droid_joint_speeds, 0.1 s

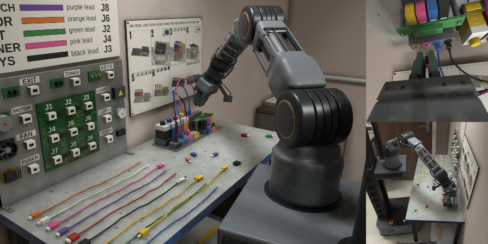R joints 53 52 67 31 43 -63, 505 -476 963, 49 -8 -87, 15 99 0, 11. Torso joints 530. Base. Camera 4 689 1301, 42 -85 -32, -90 -44 0

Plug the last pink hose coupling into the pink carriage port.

[-0.04, 0.05, 0.07, 0.13, -0.20, -0.11, 1.00, 0.001, 0.000, 0.000, 0.00]
